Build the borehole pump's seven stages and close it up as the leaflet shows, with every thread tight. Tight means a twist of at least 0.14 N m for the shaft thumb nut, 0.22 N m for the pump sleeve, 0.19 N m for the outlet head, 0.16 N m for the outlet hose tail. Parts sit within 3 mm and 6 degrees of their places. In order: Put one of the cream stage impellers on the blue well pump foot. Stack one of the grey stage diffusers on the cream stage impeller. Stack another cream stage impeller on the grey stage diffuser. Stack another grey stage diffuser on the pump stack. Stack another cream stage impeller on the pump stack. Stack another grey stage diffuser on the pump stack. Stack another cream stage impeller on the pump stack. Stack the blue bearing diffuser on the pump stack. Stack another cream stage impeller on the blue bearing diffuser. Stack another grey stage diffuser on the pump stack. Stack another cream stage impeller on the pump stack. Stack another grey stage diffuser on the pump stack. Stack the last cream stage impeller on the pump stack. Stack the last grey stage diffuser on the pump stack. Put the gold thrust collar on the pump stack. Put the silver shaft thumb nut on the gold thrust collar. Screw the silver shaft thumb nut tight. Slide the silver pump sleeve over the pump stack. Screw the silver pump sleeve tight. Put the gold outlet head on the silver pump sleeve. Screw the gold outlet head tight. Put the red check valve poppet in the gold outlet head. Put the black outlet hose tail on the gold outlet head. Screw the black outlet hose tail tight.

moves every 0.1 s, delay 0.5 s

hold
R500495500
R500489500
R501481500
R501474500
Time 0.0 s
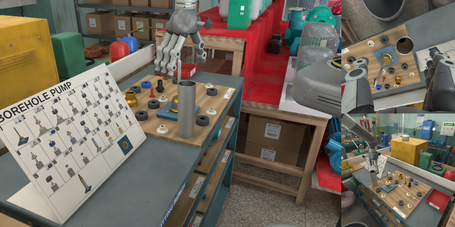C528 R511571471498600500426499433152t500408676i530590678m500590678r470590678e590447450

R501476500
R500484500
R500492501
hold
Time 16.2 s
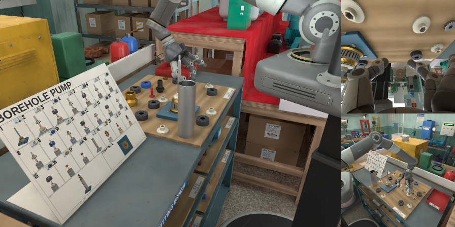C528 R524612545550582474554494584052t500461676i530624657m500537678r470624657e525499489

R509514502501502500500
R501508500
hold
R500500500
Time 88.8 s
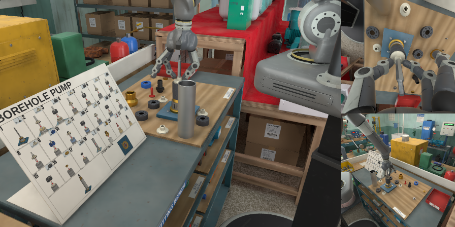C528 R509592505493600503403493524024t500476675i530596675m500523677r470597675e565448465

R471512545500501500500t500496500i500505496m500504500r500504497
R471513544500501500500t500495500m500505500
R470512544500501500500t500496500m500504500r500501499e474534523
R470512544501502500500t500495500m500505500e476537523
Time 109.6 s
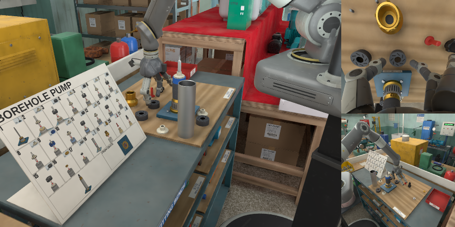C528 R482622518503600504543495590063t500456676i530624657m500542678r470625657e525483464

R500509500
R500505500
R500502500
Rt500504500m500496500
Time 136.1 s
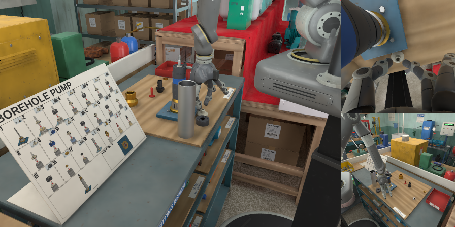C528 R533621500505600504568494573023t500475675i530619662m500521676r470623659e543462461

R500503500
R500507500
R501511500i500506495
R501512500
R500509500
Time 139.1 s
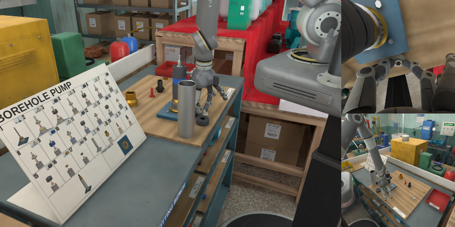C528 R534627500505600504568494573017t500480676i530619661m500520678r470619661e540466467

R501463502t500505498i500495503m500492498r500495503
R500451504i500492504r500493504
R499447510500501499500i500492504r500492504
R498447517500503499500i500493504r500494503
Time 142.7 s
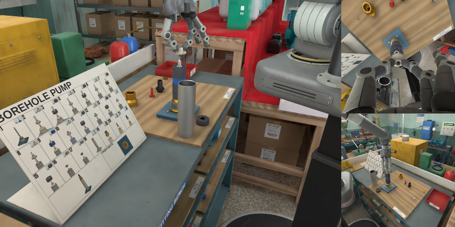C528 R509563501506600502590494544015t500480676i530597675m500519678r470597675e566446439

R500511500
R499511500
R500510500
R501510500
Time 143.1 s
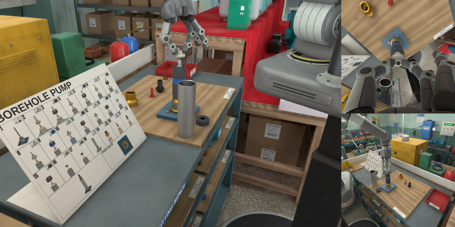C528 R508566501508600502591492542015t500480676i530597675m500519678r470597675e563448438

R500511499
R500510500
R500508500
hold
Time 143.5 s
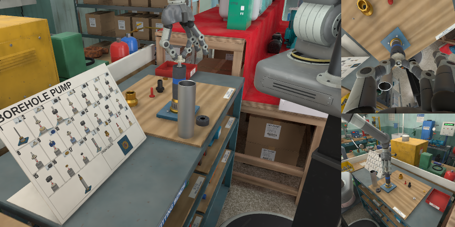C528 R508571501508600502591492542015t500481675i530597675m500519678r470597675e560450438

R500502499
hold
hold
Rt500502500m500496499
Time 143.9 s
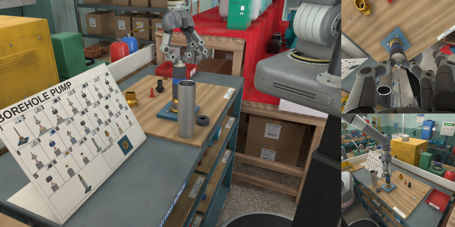C528 R508576501508600502591492542015t500481675i530597675m500519678r470597675e557451438

R500502500500499500500t500499500m500499500
Rt500498500m500501500
R500501501t500497500m500503500
R497497506t500496500m500504500
R494490513t500494500i500508496m500506500r500508496
R496480519500501500500i500517490m500503500r500518490
R502473521500500501500t500495500i500519488m500504500r500519488e506496506
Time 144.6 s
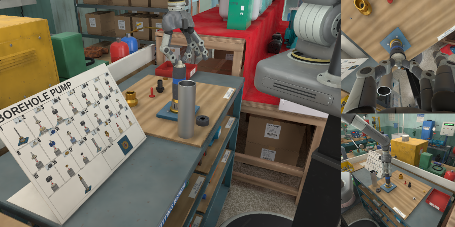C528 R508576501508600502590492542015t500480676i530597675m500519678r470597675e557451438

R516474513500494501500t500496500i500516489r500516489e522488505
R530478502500488500500t500495500i500512491m500505500r500511491
R538485493500487500500i500507494r500508494
R540492487500489500500i500504496
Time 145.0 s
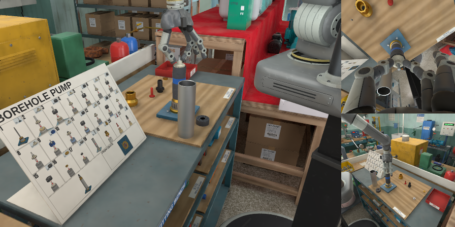C528 R507574504508600502590492542024t500476676i530599675m500523678r470598675e556452439

R538504483500488500500t500496500i500502498m500504500r500502498
R535517479499486499500
R527530477499485499500t500494500i500503497m500505500
R515540477500484500500i500504496r500501499
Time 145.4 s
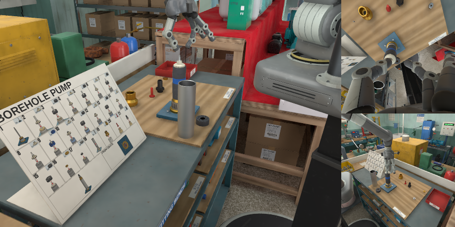C528 R514563509507600503586493550033t500471676i530620661m500527678r470620661e566446442

R505546477500484500500t500495500i500505496m500505500
R500549479500486500500i500503497
R498550482500487500500t500495500i500503497m500504500
R496549483499488501500
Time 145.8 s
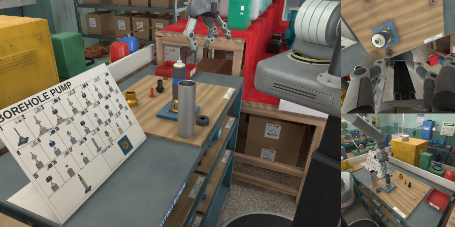C528 R531565502505600504575494566042t500467676i530621660m500532678r470624658e589439449

R495549483499488501500t500495500m500504500
R495549484499487501500
R496545486499489502500m500503500
R497540489499494502500
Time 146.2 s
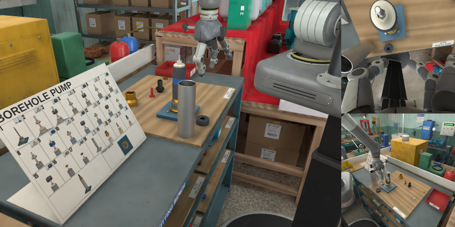C528 R534584492504600505557494582052t500462676i530624658m500537678r470624657e578442444

R498531493
R497520496
R498510499500500501500
R500504500
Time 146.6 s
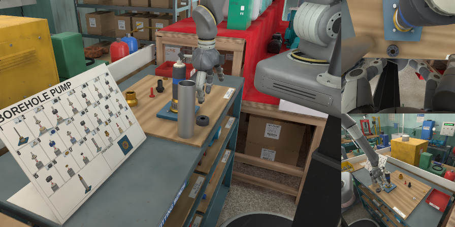C528 R532607485504600504539494592061t500457676i530625657m500541678r470624657e557451446

R500501500
hold
hold
hold
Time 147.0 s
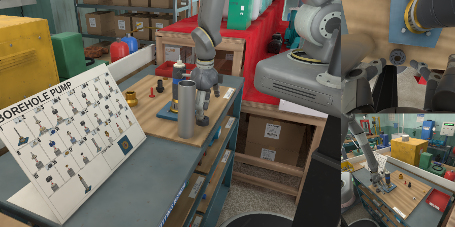C528 R531621482503600504534495594063t500456676i530625657m500542678r470624657e546458455

R500506500
R500512500t500501500m500499500
R500513500t500500501
R500510500t500500501
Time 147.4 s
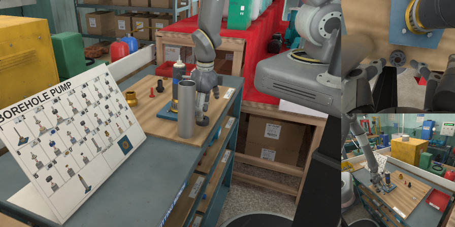C528 R531622482502600504534495594063t500456676i530625657m500542678r470624657e546459456

R501505500t500500501
Rt500505500m500496501
Rt500506499
Rt500506499m500495500
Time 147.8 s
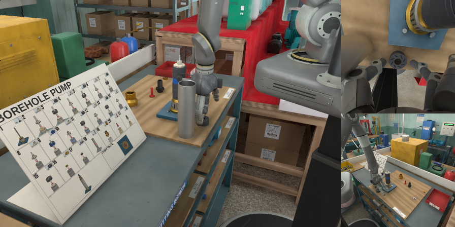C528 R531626482503600504534495594063t500456676i530625657m500542678r470624657e544461459

Rt500506500m500494500
Rt500505500m500494500
Rt500505500m500495500
Rt500502499i500499501m500496499r500499501
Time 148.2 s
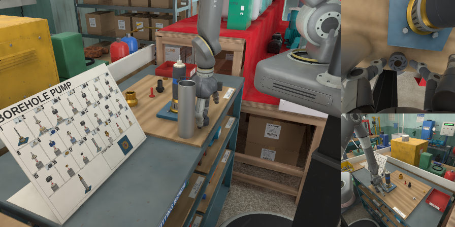C528 R532628482502600504534495594059t500458676i530625657m500540678r470624657e542463462

Rt500506498i500495505m500490497r500495504
Rt500509498i500493506m500484496r500493506
R500499500t500510498i500493506m500485496r500492506
R500491500t500511498i500492506m500485496r500492506
R500480501i500492506r500492506
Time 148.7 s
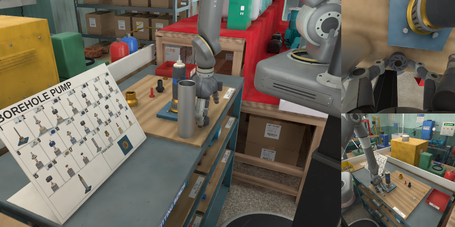C528 R532628482502600504534495594048t500464676i530625657m500535679r470624657e542463463

R500465502i500492506r500492505
R501454505i500492505r500492505e535472468
R501450510i500493504r500492505
R501450516r500492505
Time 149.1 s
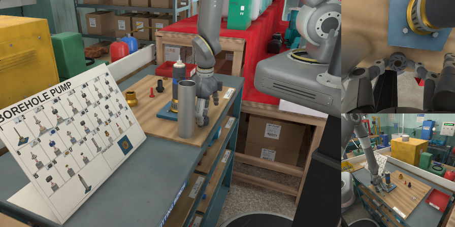C528 R532627482503600504534495594046t500464676i530618663m500533678r470617663e542463462

R501452521i500494503r500492504
R501454526i500494503r500492504
R501454529
R498455529i500495502r500496502
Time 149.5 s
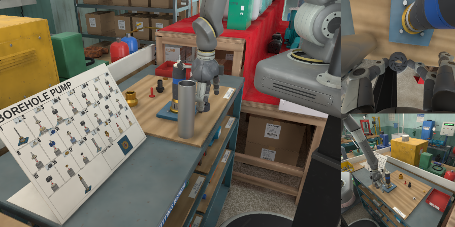C528 R532610483502600504534496594046t500464676i530607671m500534678r470607670e553453451

R491455526
R482457522i500496502
R470464512
R461472503
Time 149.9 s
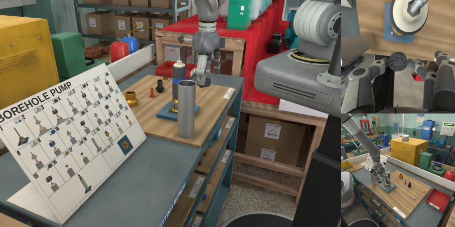C528 R532589493501600504534496594046t500465676i530600674m500534678r470597675e572443447

R460481497
R466490495
R479498497
R489504499
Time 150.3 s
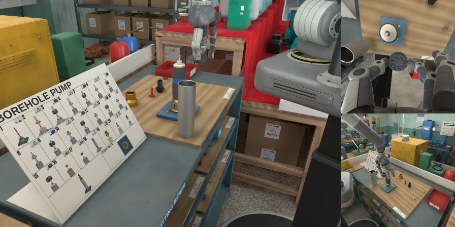C528 R527569503502600504534496594046t500465676i530596676m500534678r470595676e584440451

hold
hold
R501500500
hold
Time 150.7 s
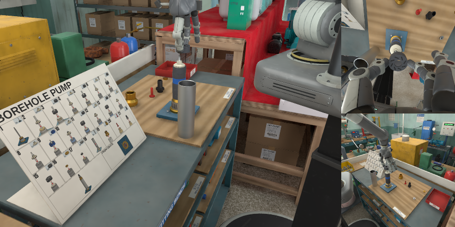C528 R511562502503600504534495594046t500465676i530595677m500534678r470595676e576442448

hold
hold
hold
hold
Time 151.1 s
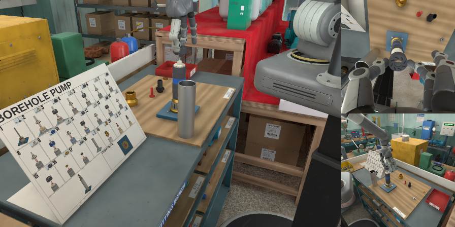C528 R509563502503600504534495594046t500465676i530594677m500534678r470595676e573443447

hold
R499504500
R498510499
R499518499499500499500
R500523500
R500521500
R500515500
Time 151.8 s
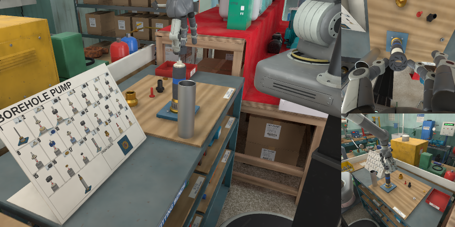C528 R509564502502600504534495594046t500465676i530594677m500534678r470595676e573443447

R501511500
R501509500
R500505500
hold
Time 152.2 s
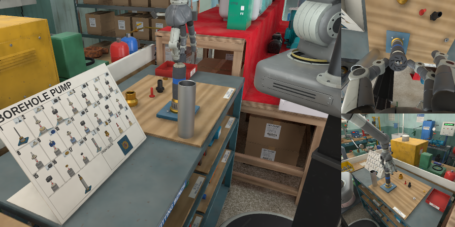C528 R509572502504600503534496594046t500465676i530594677m500534678r470595676e567445447

hold
Rt500507499i500502499m500488498r500502499
Rt500492504i500510495m500504503r500509495
Rt500467506i500517491m500527505r500519489
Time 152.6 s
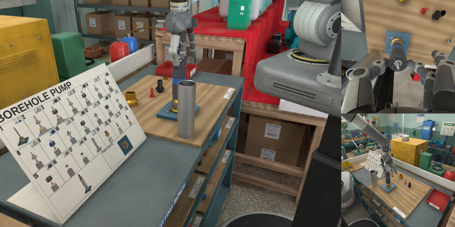C528 R509577502503600503534496594046t500465676i530594677m500534678r470595676e563447447

Rt500453502i500523485m500548502r500520488
Rt500455497i500520486m500544498r500521486
Ri500513490
Rt500486496i500507494m500514496
Rt500493498m500508498
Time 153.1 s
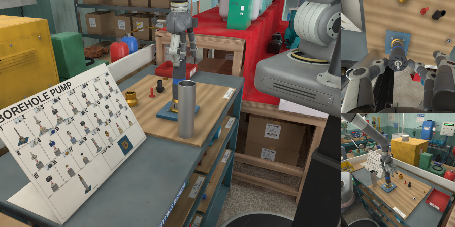C528 R509577502503600503534496594053t500460678i530601674m500536680r470600673e564447447

Rt500494498r500501499
R499495501i500502498
R497488502t500499499
R491487509500495501500t500503500i500502498m500498500e498501500
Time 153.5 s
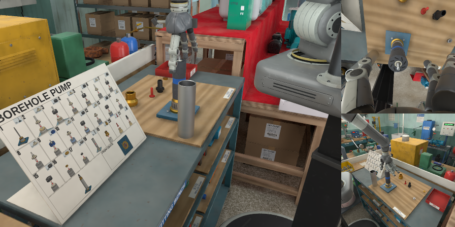C528 R509577502503600503534496594148t500413678i530624658m500584680r470623658e563447447

R481493520500488500500t500504501i500501499m500493502r500498502e484508505
R472503529500483500500t500502500i500502498m500497500r500500499
R467514536500481500500t500509499m500491499
R471521541500481500500t500510499m500491499
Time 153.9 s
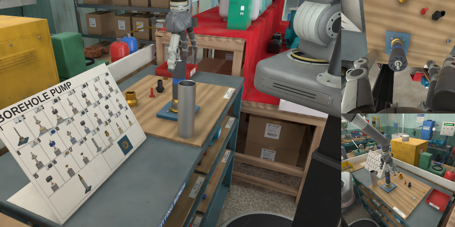C528 R509576502503600503534496594152t500407676i530622659m500591678r470624657e564447447

R478525545500482501500t500510499m500491499r500503497
R485526549500481502500t500508499m500490499
R491525551500478501500t500507500m500490500
R495525552501476501500t500507500m500488500
